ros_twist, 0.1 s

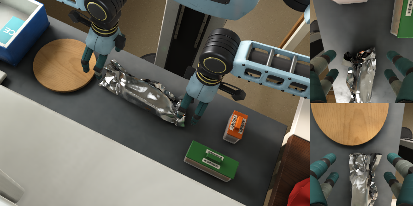R 309 -138 95, 0 -7 -100, -100 3 0, 82, tips 19 -49 131, 19 50 131, -19 48 131, -19 -49 131. L 313 126 98, 0 0 -100, 100 -3 0, 81, tips 18 49 131, 19 -49 131, -19 -49 131, -19 50 131. Base. Camera 721 120 834, -43 -10 -90, -42 90 11

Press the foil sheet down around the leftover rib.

right_twist: {linear: {x: 0.010, y: -0.048, z: -0.034}, angular: {x: -0.60, y: 0.03, z: 0.00}}
right_gripper: {position: 0.062}
right_thumb: {thumb_x: 0.000, thumb_y: 0.025, thumb_z: -0.001}
right_index: {index_x: 0.000, index_y: -0.028, index_z: -0.001}
right_middle: {middle_x: 0.000, middle_y: -0.030, middle_z: -0.001}
right_ring: {ring_x: 0.000, ring_y: 0.039, ring_z: -0.001}
left_twist: {linear: {x: 0.008, y: 0.049, z: -0.030}, angular: {x: 0.00, y: 0.00, z: 0.00}}
left_gripper: {position: 0.060}
left_thumb: {thumb_x: 0.000, thumb_y: -0.025, thumb_z: -0.001}
left_index: {index_x: 0.000, index_y: 0.040, index_z: -0.001}
left_middle: {middle_x: 0.000, middle_y: 0.030, middle_z: -0.001}
left_ring: {ring_x: 0.000, ring_y: -0.029, ring_z: -0.001}
cmd_vel: {linear: {x: 0.000, y: 0.000}, angular: {z: 0.00}}
